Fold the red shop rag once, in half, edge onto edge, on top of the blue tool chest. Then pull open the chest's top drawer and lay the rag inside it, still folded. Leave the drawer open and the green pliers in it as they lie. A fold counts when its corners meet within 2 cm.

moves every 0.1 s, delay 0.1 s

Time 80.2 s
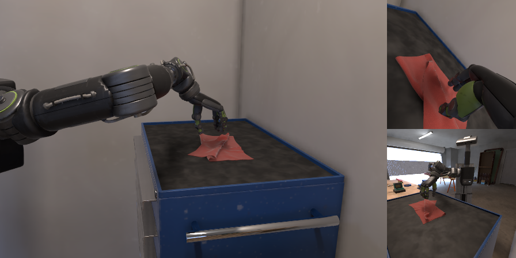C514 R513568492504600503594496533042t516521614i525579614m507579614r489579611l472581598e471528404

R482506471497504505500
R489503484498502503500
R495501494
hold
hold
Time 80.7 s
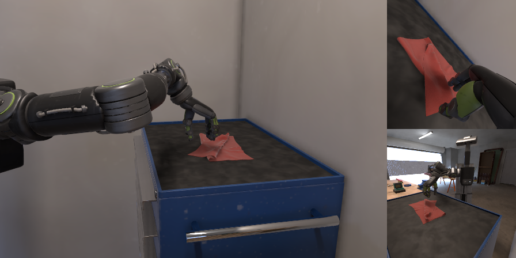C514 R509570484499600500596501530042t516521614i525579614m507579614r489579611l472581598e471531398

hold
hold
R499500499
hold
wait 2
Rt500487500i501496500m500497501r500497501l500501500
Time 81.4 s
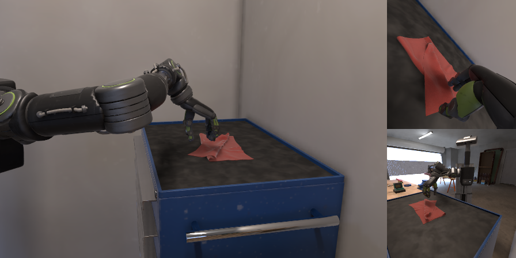C514 R509570484499600500596501530042t516521614i525579614m507579614r489579611l472581598e471531398

hold
Rt500488500
Ri500497500m500497500r500497501
Ri500497500m500497501r500497500
Rr500496500
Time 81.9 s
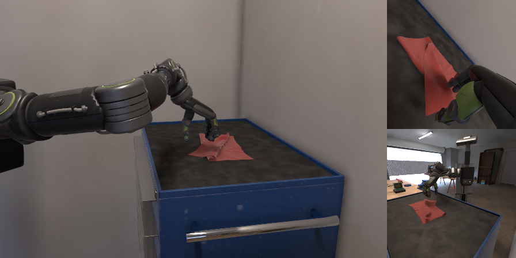C514 R509570484499600500596501530051t516507614i526574614m507575615r489575612l472581598e471531398

Ri500497500m500497501r500495500
Ri500497500m500496500
Ri500496500m500495500r500496500
Ri499496499m500495499r500495499
Ri499496500m500495499r500495499
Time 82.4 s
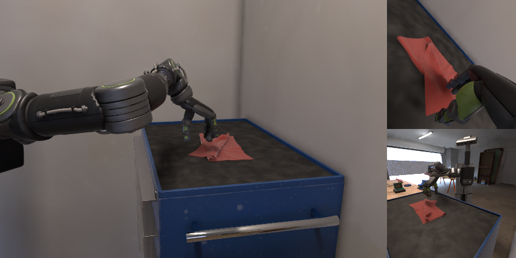C514 R509570484499600500596501530046t516507614i526568614m507569616r489568612l472581598e471531398

Rm500495499r500495499
Ri500497500m500495499
R501504502
R505514504500500499500i500497500r500499500
R506521505500501498500
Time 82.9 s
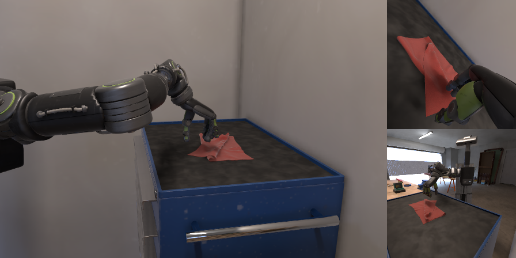C514 R510572484499600500596501530041t516507614i525564613m507563614r489564611l472581598e471531399

R504521504
R502518502t500499500i500499500
R500514501
R499509500
R499504500
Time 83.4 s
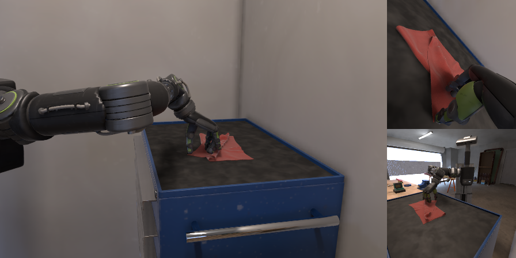C514 R511580486501600500596499529040t516506614i525563613m507562614r489563611l472581598e471532400

hold
hold
Rt500515499
Rt498513500
hold
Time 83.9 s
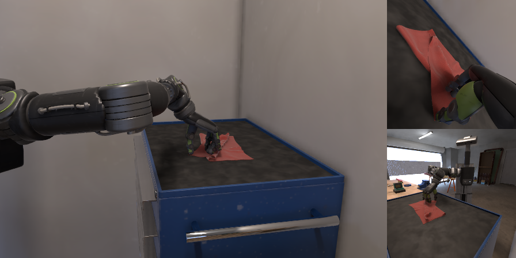C514 R511580486501600500596499529031t515515614i525563613m507562614r489563611l472581598e471532400

Rt498507501
Rt500507500
Rt501508500
Rt502509500
Rt501508500
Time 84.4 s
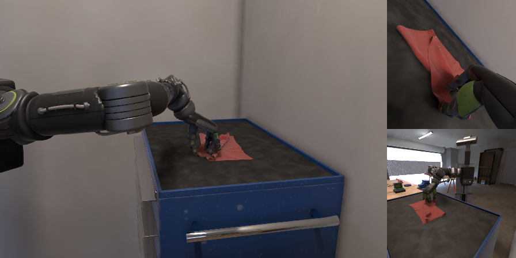C514 R511580486501600500596499529022t514525614i525563613m507562614r489563611l472581598e471532400

Rt502509499
Rt502510499
hold
Rt501504499
Rt500501500
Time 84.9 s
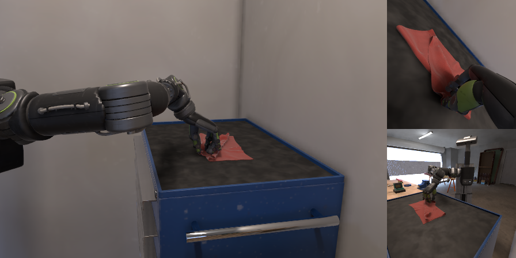C514 R511581486501600500596499529010t516536613i525563613m507561614r489563611l472581598e471532400

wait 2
Rt500505500i500495499m500496500r500495500l500495501
hold
Rt500506500i500495499r500495500
Rt500506500i500495499m500496501r500495500l500498500
Ri500495499r500495500l500497500
Rt500505499i500496499m500496501r500494500
